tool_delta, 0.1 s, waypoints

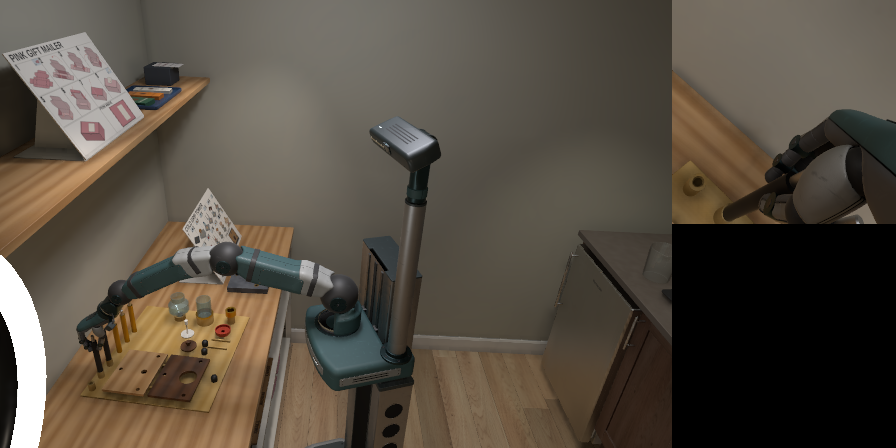R -720 1113 1216, 0 100 0, -100 0 3, 9, tips 16 34 124, 24 58 125, 6 58 125. Base. Camera 1252, 2 47 88, 100 -4 0

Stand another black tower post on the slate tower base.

R500500499500501502491t502517494i498491497m500491496
